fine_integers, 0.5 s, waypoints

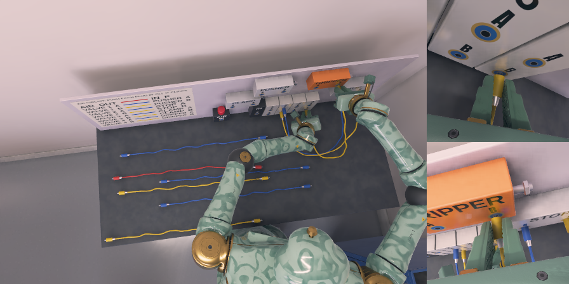R 713 -99 312, 65 25 -72, 34 -94 -1, 13. L 696 -56 63, 77 -10 -62, 29 -82 49, 13. Base. Camera 201 251 1305, 22 5 -97, 22 -98 0
71286,-9898,31160,-27455,-4843,-11172,1297,69620,-5555,6284,24618,7004,11312,1295,0,0,0

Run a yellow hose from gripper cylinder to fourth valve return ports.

71814,-9678,31063,-27346,-4839,-11340,0,70211,-5426,6172,24531,6929,11472,0,65,6,11
